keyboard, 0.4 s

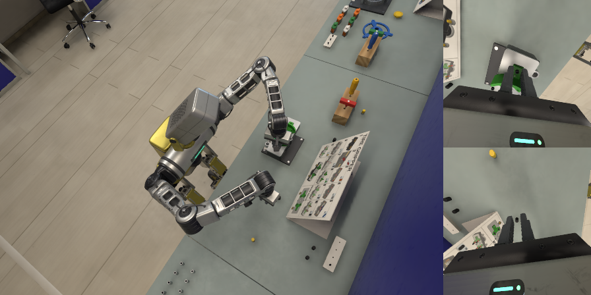R 27 1139 352, 0 100 0, -78 0 63, 16. L 104 1189 625, 0 100 0, -92 0 40, 16. Base. Camera 1316, -12 88 47, 99 13 0

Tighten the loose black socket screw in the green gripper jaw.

L> r31
